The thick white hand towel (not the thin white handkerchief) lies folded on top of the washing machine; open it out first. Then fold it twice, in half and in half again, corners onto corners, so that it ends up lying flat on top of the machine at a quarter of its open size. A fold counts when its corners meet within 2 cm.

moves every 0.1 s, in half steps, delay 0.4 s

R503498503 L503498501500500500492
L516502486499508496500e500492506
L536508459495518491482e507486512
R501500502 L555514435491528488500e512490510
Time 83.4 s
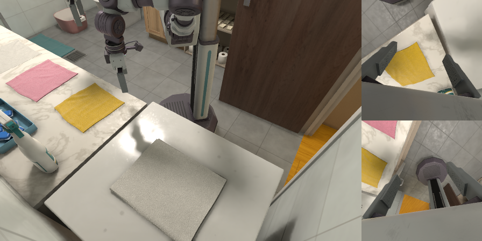C551 R382619498500600500481500598104e437546548 L444642415500600500519500402104e504558413

L569516420491534486484e514488514
L573518414490536484500e512484515
L574516411488538485483e513492508
L574516411484538486500
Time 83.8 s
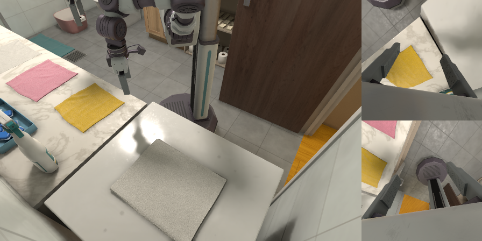C551 R382619498500600500481500598104e437546548 L449643409504600498510497401087e505557414

L576518411483536487482
R503498503 L576518409483536489500
L576518409483536489486
L569516415484534491500
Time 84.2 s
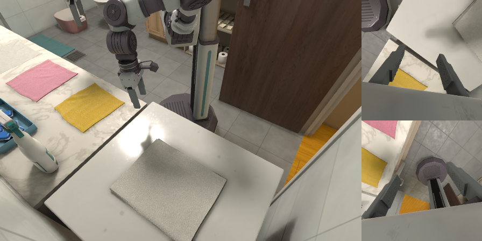C551 R382619498500600500481500598104e437546548 L464648391513599489482491402066e509555416

L560512425485530493500
L541506449487520494500
L518502479
L504498499
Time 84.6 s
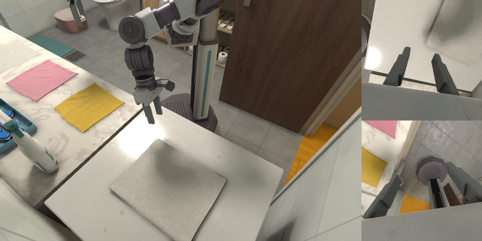C551 R382619498500600500481500598104e437546548 L480652371516595475457483411044e517558415

hold
hold
L503498501
hold
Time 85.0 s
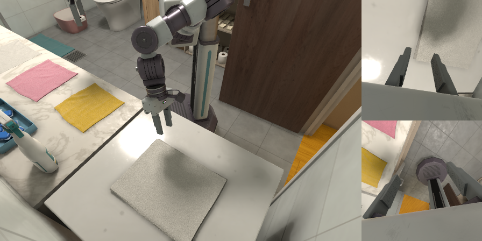C551 R382619498500600500481500598104e437546548 L487654362515593467446480418044e523561414

L503496503
hold
hold
hold
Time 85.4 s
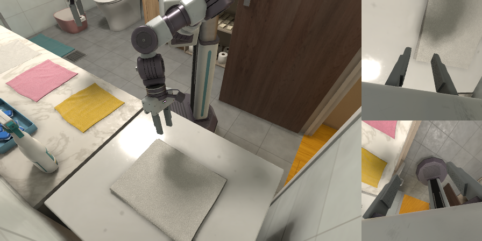C551 R382619498500600500481500598104e437546548 L487654362515593467446480418044e523561414

L491530493497502503504
L480562486493502505506
L480572486493500505500
L488564491495500504500e485536469
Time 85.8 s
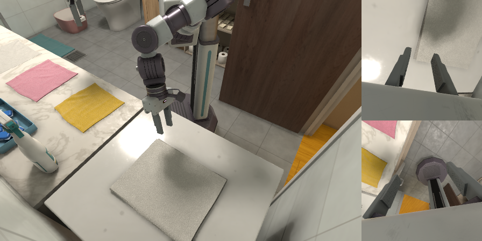C551 R382619498500600500481500598104e437546548 L487654362515593467446480418044e523561415

L495550498
L501536502
L501518504
L501508502
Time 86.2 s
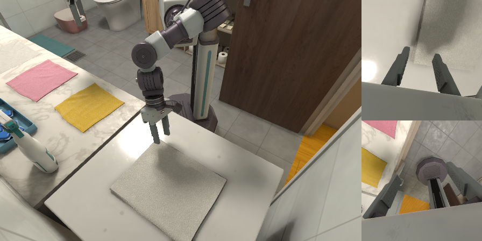C551 R382619498500600500481500598104e437546548 L484666359513592463446475419050e521567409

hold
hold
L499510496500500500488
L495512491498500501475
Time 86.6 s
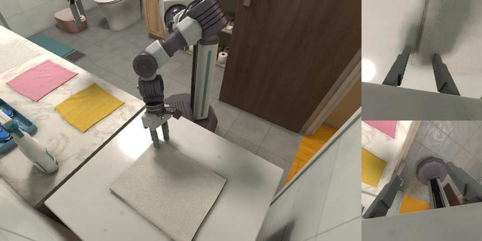C551 R382619499500600500481500598104e437546548 L483672359512592462446474420049e520571406

L493514486499500503500
L491512482499500503468
L491510482
L493506486496500501490
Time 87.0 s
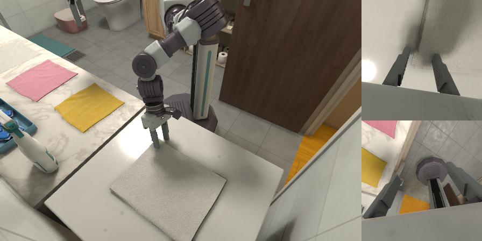C551 R383619499500600500481500598104e437546548 L483672359513592463446476420046e519571406

L494502489496500501492
L498496494498502501494
L510482503498504501493
L518466515497506499495
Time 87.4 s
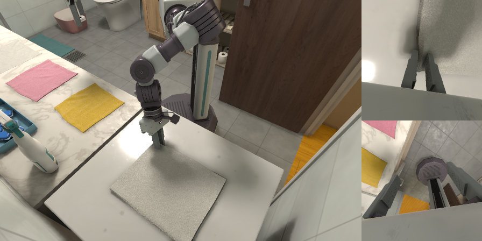C551 R382619498500600500481500598104e437547548 L481674356513592463446475420013e518574404

L514472514
L507488508
hold
hold
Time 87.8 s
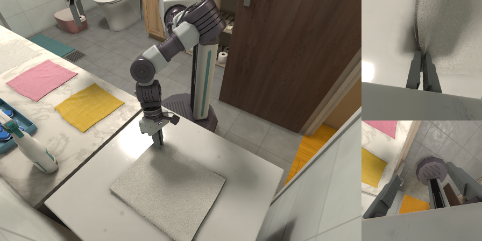C551 R382619498500600500481500598104e437546548 L482672355512592462444474421008e518573404

L501498502
hold
hold
hold
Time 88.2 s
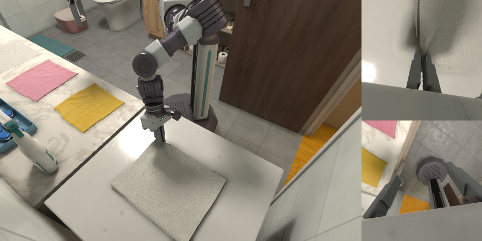C551 R382619498500600500481500598104e437546548 L483670356512591461443474422007e520571406

hold
L499498503
hold
hold
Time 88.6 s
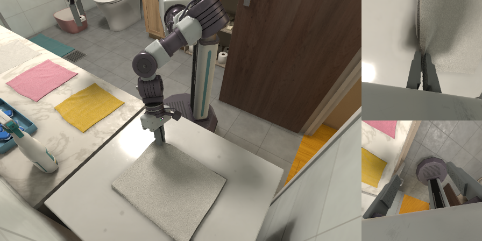C551 R382619498500600500481500598104e437546548 L483670356512591461443474422007e520570406

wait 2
L521502516499510498500
L541506530501518497500
L552506537502522499500
L557504535501526497500
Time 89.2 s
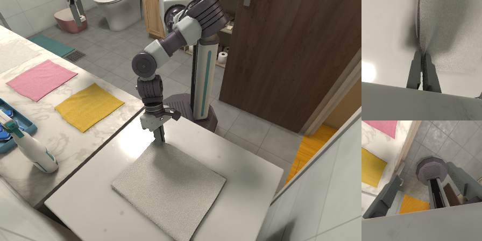C551 R382619498500600500481500598104e437546548 L483670356512591461443474422007e520570406

L558502532501528497500
L557500528501528496500
L559500523499530496500
L560498519499530496500
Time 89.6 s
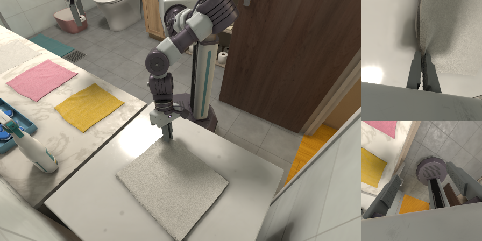C551 R382619498500600500481500598104e437546548 L491671362508591460433475430007e527569410

L563496515499530496500
L564496513499530496500
L565498508499528496500
L563498503499528496500
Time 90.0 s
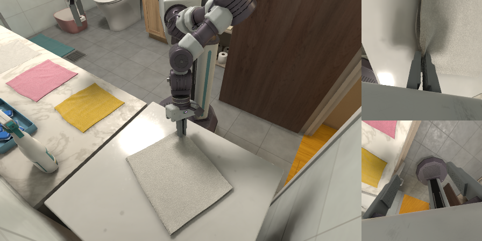C551 R382619498500600500481500598104e437546548 L503672367502591459419477446007e540566419

L549498501499522498500
L535496498497516499500e551540528
L527496499497514499500e578596523
L525498499499512498500e591650516
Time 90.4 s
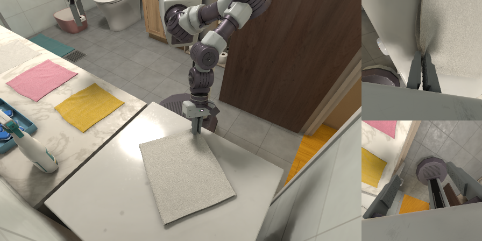C551 R383619498500600500481500598104e437546548 L517672369496591458409479465006e554567430

L522498501499508498500e564636507
L511500502499504498500e525572497
hold
hold
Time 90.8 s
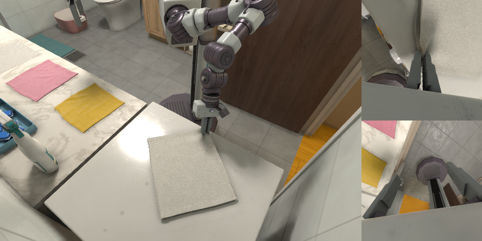C551 R382619498500600500481500598104e437547548 L524672369491590458405480477006e568577438

hold
hold
hold
L525498493504514501500e514552503
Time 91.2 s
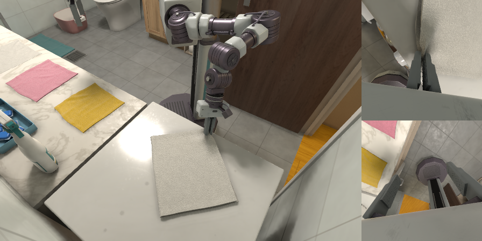C551 R382619498500600500481500598104e437546548 L526672369490590458404480479006e576595439

L548498487511528500500e518578504
L560500485513532502500e509548501
L559500481513534500500e496490495
L560498476508534499500e488464490
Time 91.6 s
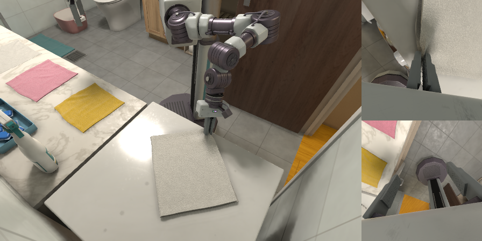C551 R382619498500600500481500598104e437546548 L527672369490591459404481480006e576595439

L556496471504532499500e482466481
L554498468499532498500
L554498461497532497500
L551498458494530496500
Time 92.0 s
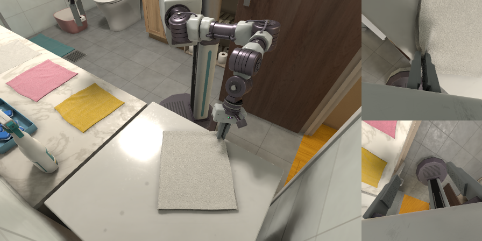C551 R383619498500600500481500598104e437547548 L539672364481594471402481502006e578604439

L546498456490530497500
L544498450487530498500e470500458
L540496447485530499500e469510456
L534498447484528502500e463512450
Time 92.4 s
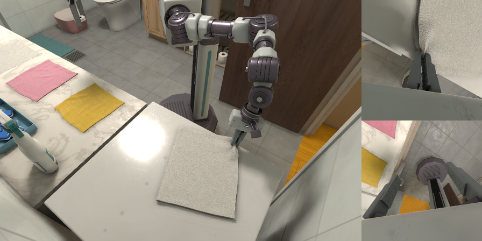C551 R382619498500600500481500598104e437547548 L550672357476594476405482525006e574598435

L529498451484524502500
L520498472489516500500
hold
hold
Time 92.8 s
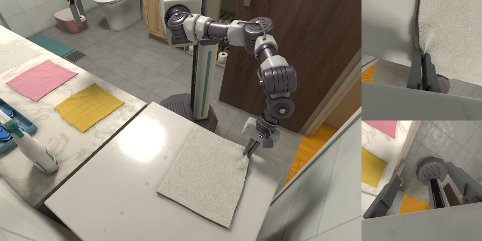C551 R382619498500600500481500598104e437547548 L559672345471592474413485547006e568597426

hold
L501498502
hold
L501498502500500500508
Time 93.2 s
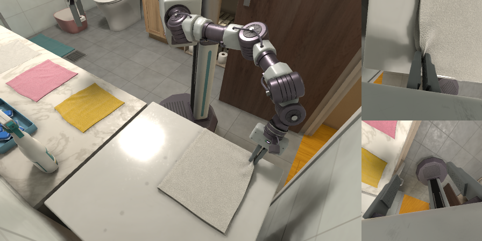C551 R382619498500600500481500598104e437547548 L562672340468590471418488556006e563598420

L501494504
L504484505498498501520
L507472502496498501500
L502456487492494501516
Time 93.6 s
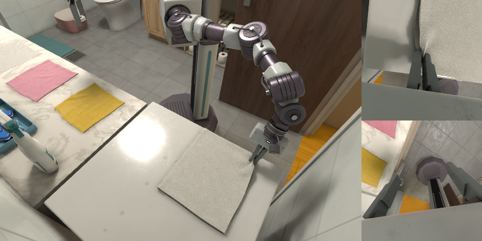C551 R382619498500600500481500598104e437547548 L562672340468590471418488556007e563598420

L491438463485486499500
L474436439480478499503
L456450420480474499500
L448464415482474498500
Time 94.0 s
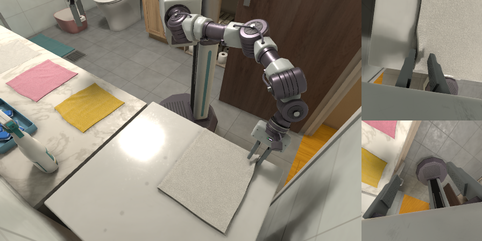C551 R382619498500600500481500598104e437547548 L563667340468589469417489555031e564596421

L450472420486478497500
L465478445489484498500
L485488476
hold
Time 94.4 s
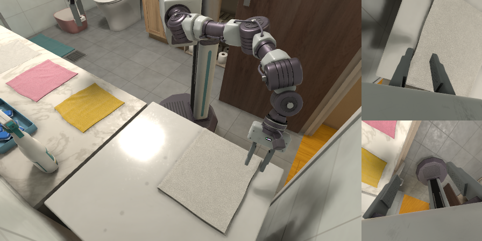C551 R382619499500600500481500598104e437547548 L556656325476585453409497541038e563594421

hold
hold
hold
hold
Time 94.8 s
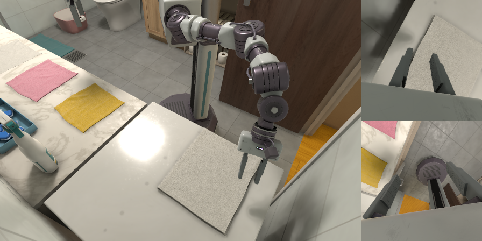C551 R382619498500600500481500598104e437547548 L550653315482582446405500533038e557594416

L499500503
hold
hold
hold
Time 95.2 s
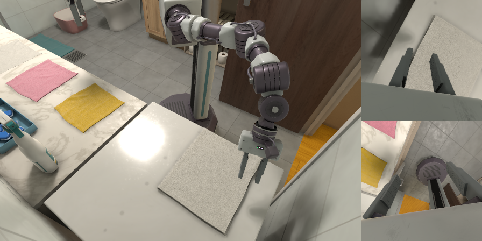C551 R382619498500600500481500598104e437547548 L551653315481582446406500533038e558594416

L504530501504510499500
L506562498508518497500
L505572496506518498500
L504564499504514499500
L503550503502508499500
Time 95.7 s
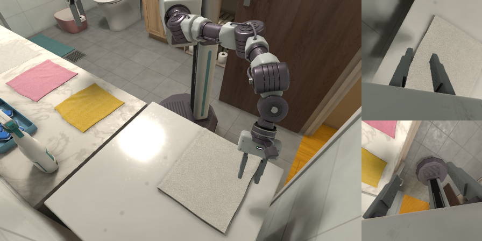C551 R382619498500600500481500598104e437547548 L550653315481582446406500534038e558594416

L501536504
L501518504
hold
hold
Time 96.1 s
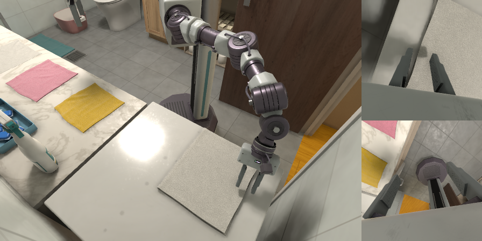C551 R382619498500600500481500598104e437547548 L551669314476585453411500545038e553601410

hold
L501504504
L501506504
hold
L501506502501500497503
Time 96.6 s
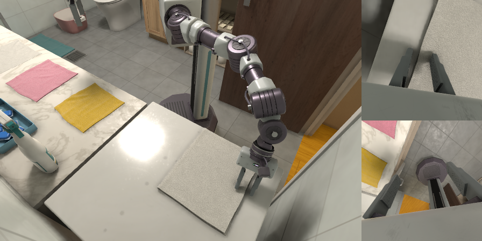C551 R382619499500600500481500598104e437546548 L551672314476585453411500545037e553604409

L501506502501500497503
L501504502500500500503
L499506503
hold
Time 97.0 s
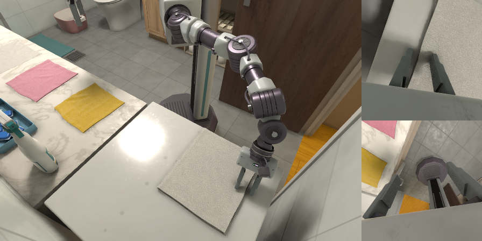C551 R382619499500600500481500598104e437546548 L551672314476584452411500545037e553604410

hold
L499500503
L499494503501500497491
L495494504
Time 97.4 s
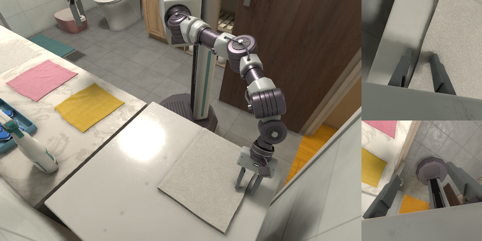C551 R382619498500600500481500598104e437547548 L551672314476584452411500545039e553604410

L493496505500500500485
L494498506
L492500507500500500490
L489502506500500500490
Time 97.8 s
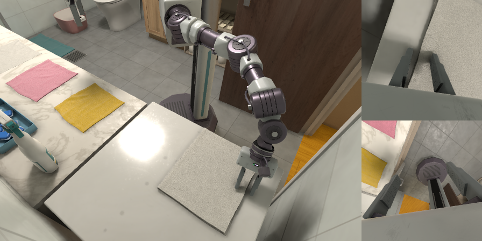C551 R382619498500600500481500598104e437547548 L551672314476585453411500545035e553604409

L491502505500500500492
L491500505500500500495
L491500505
hold
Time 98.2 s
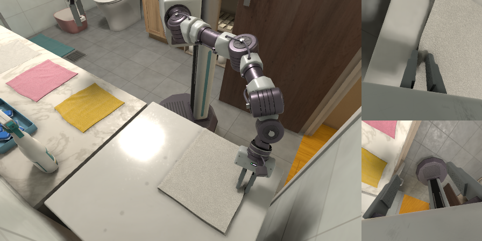C551 R382619498500600500481500598104e437546548 L549672315476585453411500545016e554603410

hold
hold
hold
hold
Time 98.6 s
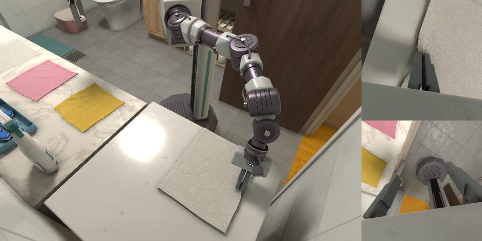C551 R382619498500600500481500598104e437546548 L547673315476585453411500545004e555603411

L501498504
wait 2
L501498504
hold
L501498504497502499500
L498496507493502486500e518502515
L493492511486502473500
L490486514481502466500
L488486515481502466500
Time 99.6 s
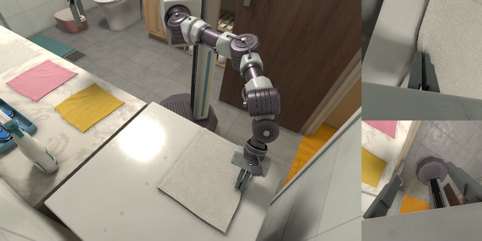C551 R382619498500600500481500598104e437546548 L547673315476585453411500545004e555604411

L486488514481504466500
L484488514481504466500e508492510
L478490521482504468500
L465490527483504472500
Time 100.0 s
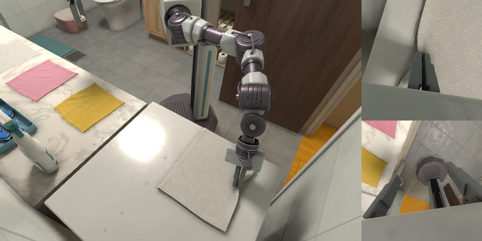C551 R382619498500600500481500598104e437546548 L546672317490583446413519545004e561602417

L460490531486504478500
L457490533489504483500
L458492532490502484500
L460494529490502484500
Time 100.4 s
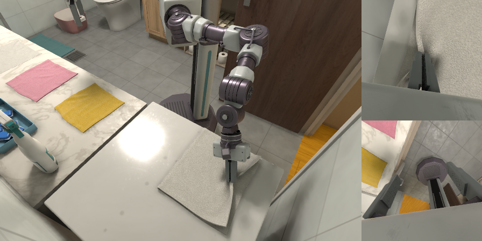C551 R382619498500600500481500598104e437546548 L542670320508576435422546543004e563599420

L475496520
hold
L501498502500500500500
hold
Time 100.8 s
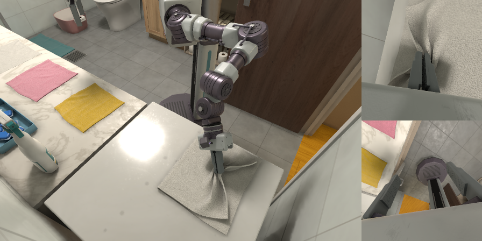C551 R382619498500600500481500598104e437546548 L533668326517567428431560540004e561596419

hold
L496474506502500499500
L490450512e490484497
L474446522501498497500e482482492
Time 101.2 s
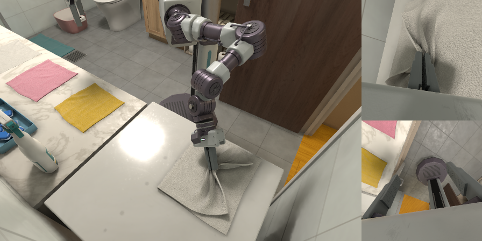C551 R382619498500600500481500598104e437546548 L529668329520565426434564539004e559595417

L458456532e470476483
L444474539e453462477
L437488544499500496500e437450474
L433496545e423448470
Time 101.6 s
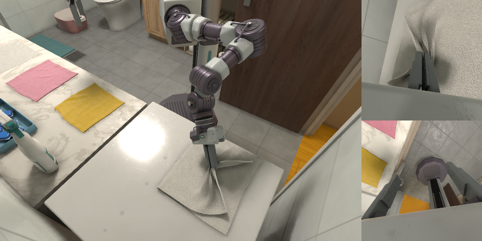C551 R382619498500600500481500598104e437546548 L528663329520565427434564540004e559593417

L434496547501500496500e420450472
L438496546e412452474
L445498541499500498500e414460480
L466498525e447478489
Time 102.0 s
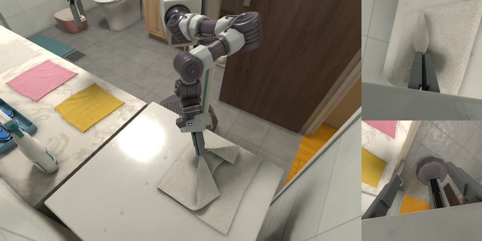C551 R382619498500600500481500598104e437547548 L517656337521565427435565539004e550585414

L489498510
hold
hold
hold
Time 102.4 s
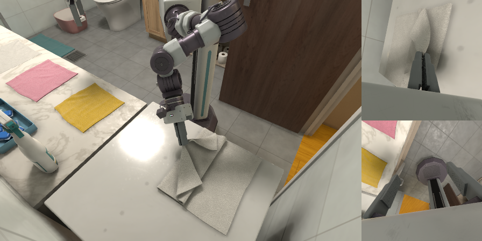C551 R382619498500600500481500598104e437546548 L503656346523564427437567539004e533574409

hold
L499498503
hold
L501496502
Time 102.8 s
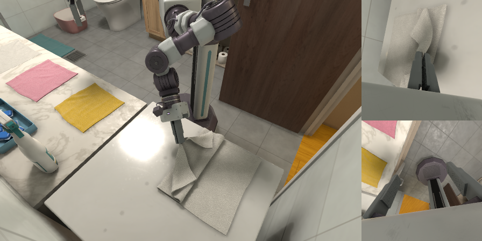C551 R383619498500600500481500598104e437546548 L501656347523564427437567539004e531573408

hold
hold
hold
hold
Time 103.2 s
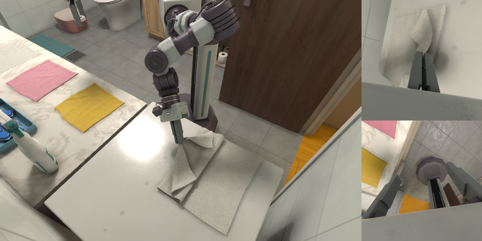C551 R382619498500600500481500598104e437547548 L501656347523564427437567539004e530573408

L475504520e458490490
L449512535e416478486
L435518545e393474486
L433516543500502500500e385476495
L433516545e380474503
